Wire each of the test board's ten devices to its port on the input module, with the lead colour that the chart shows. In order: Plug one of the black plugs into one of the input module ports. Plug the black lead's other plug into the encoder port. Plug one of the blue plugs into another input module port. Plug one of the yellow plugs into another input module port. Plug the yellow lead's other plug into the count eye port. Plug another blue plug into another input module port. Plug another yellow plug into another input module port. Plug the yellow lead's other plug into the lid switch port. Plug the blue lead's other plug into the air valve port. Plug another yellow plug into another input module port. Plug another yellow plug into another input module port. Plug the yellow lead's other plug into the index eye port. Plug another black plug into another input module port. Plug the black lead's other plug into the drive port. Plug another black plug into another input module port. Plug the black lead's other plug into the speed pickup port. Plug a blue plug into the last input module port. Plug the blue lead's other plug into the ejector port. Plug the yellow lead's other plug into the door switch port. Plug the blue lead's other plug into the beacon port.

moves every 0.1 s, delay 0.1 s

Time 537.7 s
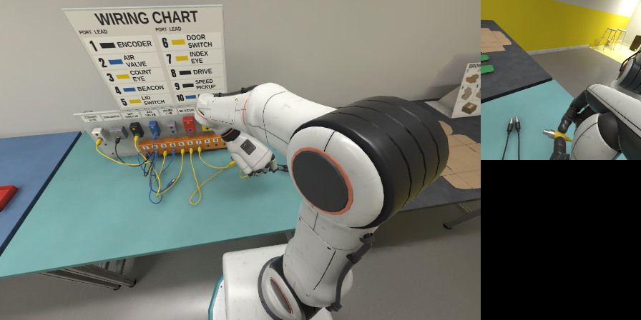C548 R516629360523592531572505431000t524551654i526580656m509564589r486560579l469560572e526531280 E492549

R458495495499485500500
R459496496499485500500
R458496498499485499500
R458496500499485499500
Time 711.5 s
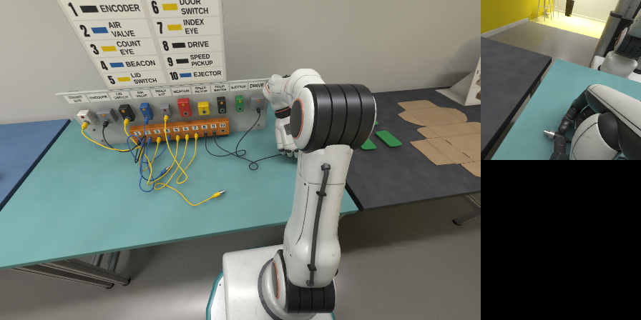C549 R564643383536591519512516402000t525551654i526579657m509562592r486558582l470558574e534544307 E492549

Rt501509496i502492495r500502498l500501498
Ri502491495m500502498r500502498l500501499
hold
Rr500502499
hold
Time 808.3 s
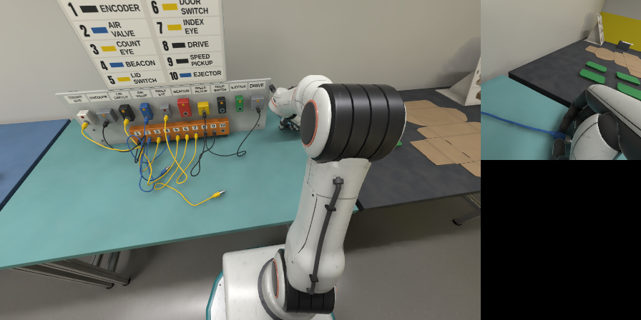C549 R561644428489593536595499531005t524548654i525585657m509563597r486557585l469557576e535540298 E492549

Rt500500501m500500503r500499504
Rt500500501m500500503r500500503l500500502
R500501499m500500503r500500503l500500502
Rt500500501m500500503l500500502
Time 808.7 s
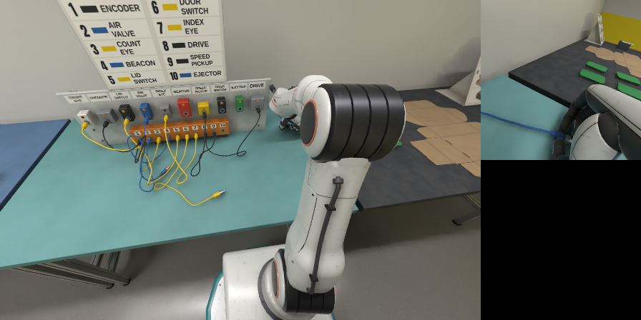C549 R561644428489593536595499531005t524548654i525585656m509563600r486557590l469557580e535540298 E492549

Rm500500503r500500502l501500502
Rt500504501i501495500m500499504r500500502l501499503
Rr500500502
Rt500504500i501495500
R501501499t500500499i500498499
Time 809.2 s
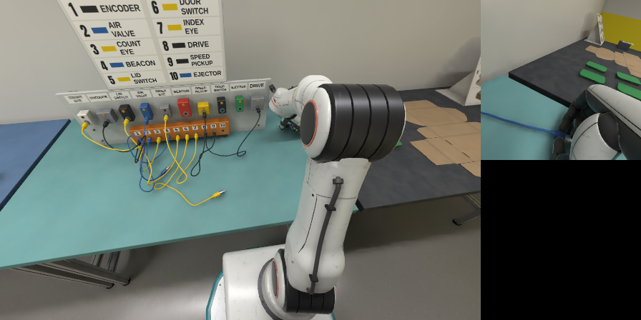C549 R561644428489593536595499531000t525551655i526582657m509562605r486557594l470556584e535540298 E492549

Rt500504497i501495496m500500497r500501497l500500498
R500500499t500508496i501492495m500499495r500500496l501500496
R500500499t500510496i501492495r500500496l501501496
Rt501508497i501493497m500500495r500500496l501501496
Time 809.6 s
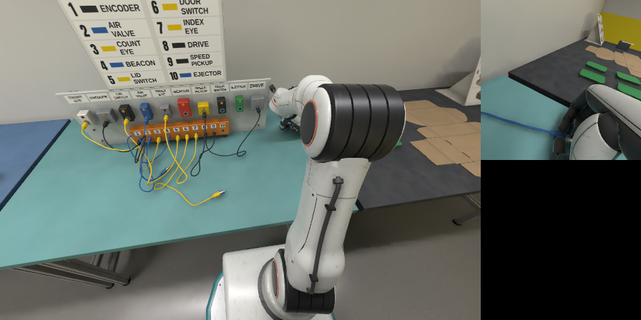C549 R561644428489593536595499530000t525551653i526581656m509561601r486557590l470556581e535540298 E492549

Rt501504499i501496499m500500495r500500496l501501497
Rt500503499i500497499r500501496l500501497
Rm500500496r500501496l500501497
Rt500505498i501495497m500500496r499501496l500501497
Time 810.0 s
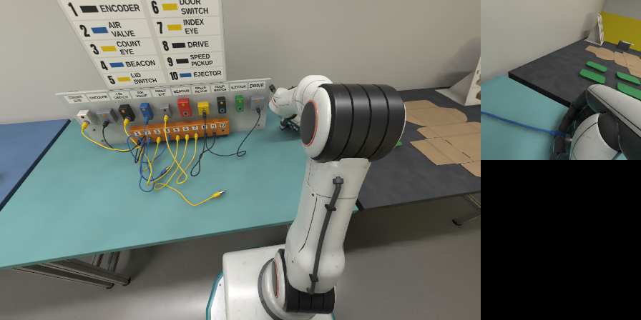C549 R561644428489593536595499531000t525551654i526582656m509561596r486558586l470557577e535540298 E492549

Rt500506498i501494497m500500496r499501496l500501497
Rt501507498i502493497m500501496r499501496l500501497
Rt501508497i502492496
R502500500t501510496i502490495m500502498r500502498
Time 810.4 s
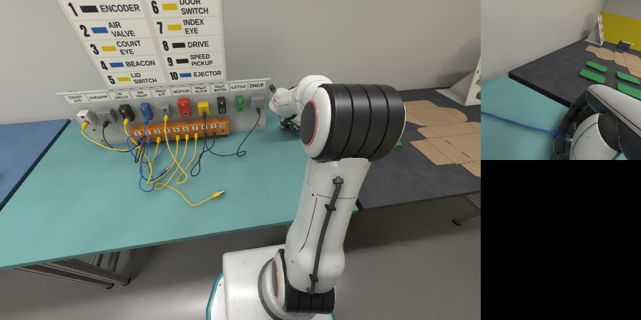C549 R561644428489593536595499531000t525552654i526581656m510562591r486559581l469559573e535540298 E492549

R504499500m500502499l500500499
R506497500r500502499
R509493500t501508497i501492496
R510488502500499502500t501505498i501495498m500500499
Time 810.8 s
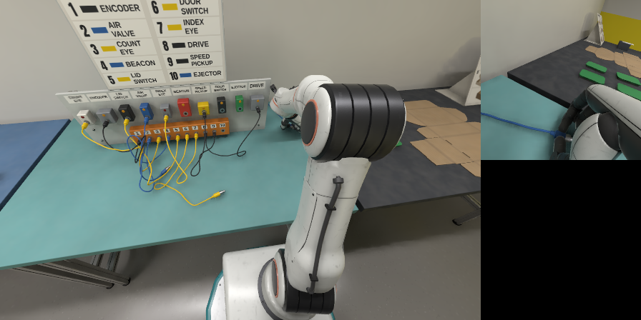C549 R563643428489593536595499531000t525552654i526581656m509564589r486561579l469559572e536540298 E492549

R511483503500498503500t500504499i500496499
R509481505500498503500t501504498
R506480506500499502500
R503480506501499502500t501504498i501495497
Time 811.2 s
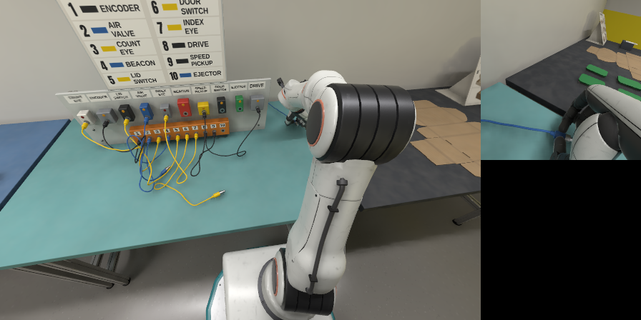C549 R566638430485592535595503532000t525552654i526582657m510564588r486561579l469559572e537539297 E492549

R500480506
R498480506501500501500
R496479507501500501500
R497479507501500501500
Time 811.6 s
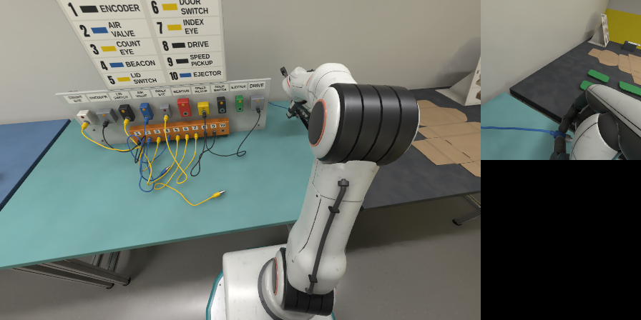C549 R566628434483592536594505533000t525551654i526581656m510564588r486561579l469559572e537539296 E492549

R497479507502499501500
R498480506502499502500
R498478505
R497479505501500501500
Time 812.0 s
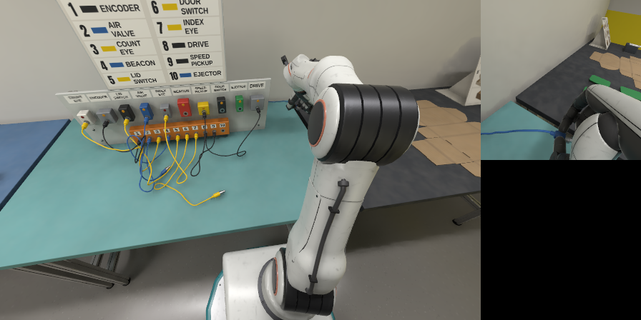C549 R565619437481590538594506534000t525551654i526581656m510564588r486561579l469559572e537539296 E492549

R497479506501500501500
R497480506501500501500
R497479506502499501500t501506498i501494497m500500501
R496479506t501504499i501496498
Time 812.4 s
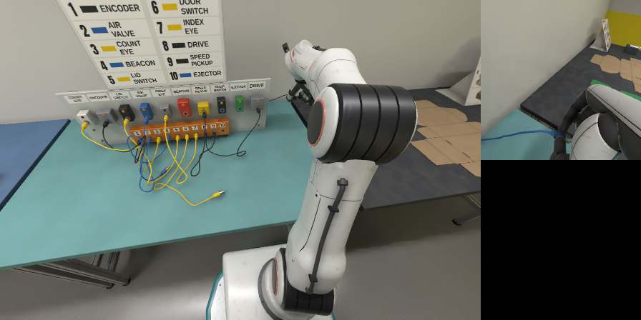C549 R563610440479590539594507534000t525551654i526581656m510564588r486561579l469559572e537539297 E492549

R495479506501500501500
R494480506501500501500
R494480506t501506498i501494498
R495480506502500501500t501507497i501493497
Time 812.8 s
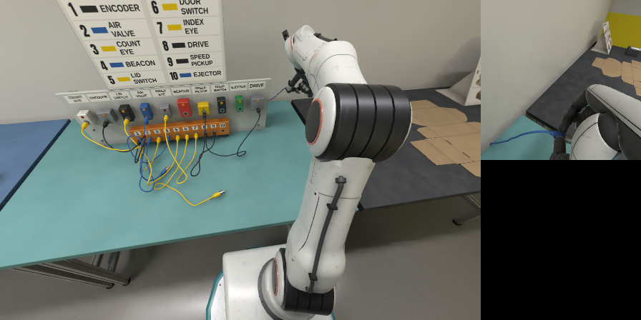C549 R561603443478589540594507535000t525551654i526581656m509564589r486561579l469559572e537540298 E492549

R495480506t501506497i501494497
R495480505t500507497i501494496
R495480506501500500500t500504498i501496497m500500499
R495481506t500505498i501495497
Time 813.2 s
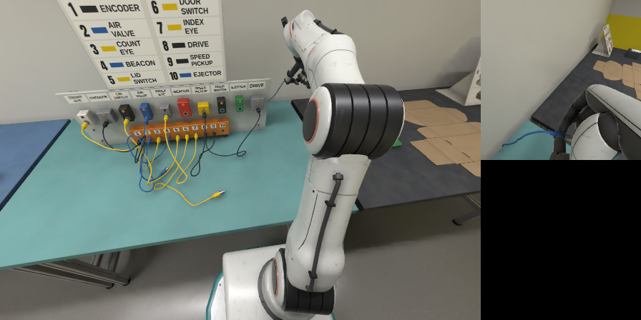C549 R558593446478588542594507534000t525552654i526581656m509564589r486561579l469559572e536541301 E492549

R494481506502500501500t501506497i501493497
R494480506t501505498i501494498
R494479506t501507497i501493497
R495479506501500500500t501508497
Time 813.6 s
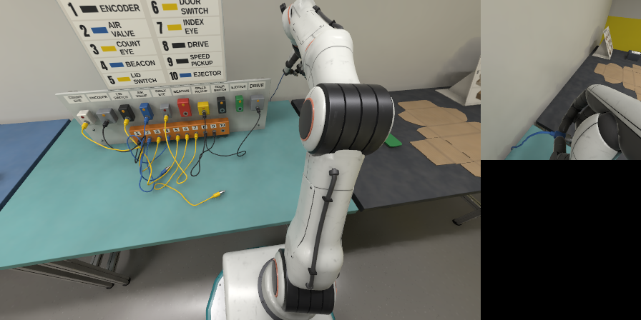C549 R556585449477587543594507534000t525551654i526581657m510564588r486561579l469559572e536543304 E492549

R495479506502500500500t501509496i502491495
R495480506t501510496i502490495
R495479506502500501500t501508496i502491495
R495482506t501509496
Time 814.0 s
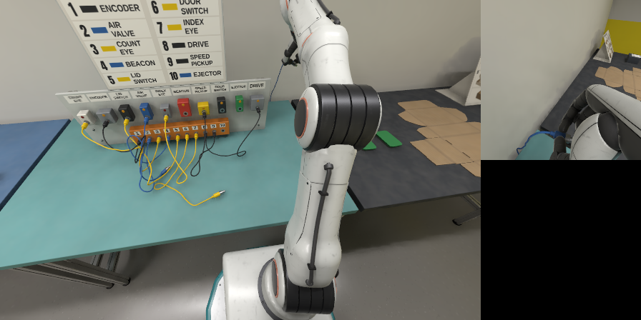C549 R553576453477587545594507534000t525552654i526581656m510564588r486561579l469559572e535545308 E492549

R496486504t502510496i502490495
R498492501
Rt501508497i501492496
R500498499t500505498i500495498
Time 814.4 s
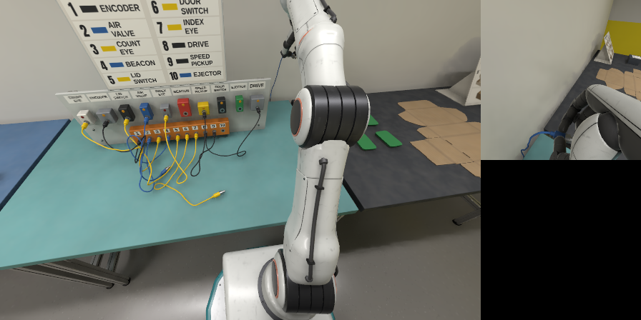C549 R552571454477586545594507534000t525552654i526581656m510564588r486561579l469559572e535546311 E492549

Rt500504498i500496498
Rt501504498
hold
hold
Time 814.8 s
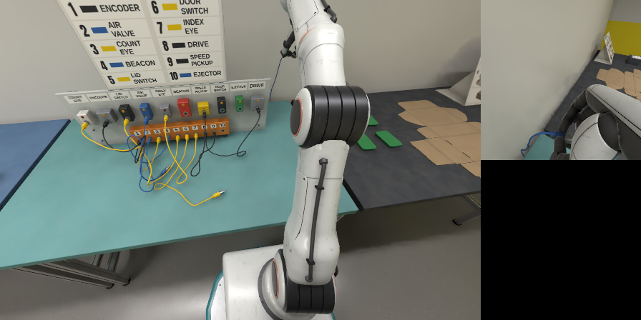C549 R552571454477586545594507534000t525551654i526581657m510564588r486561579l469559572e535546311 E492549

hold
hold
hold
hold
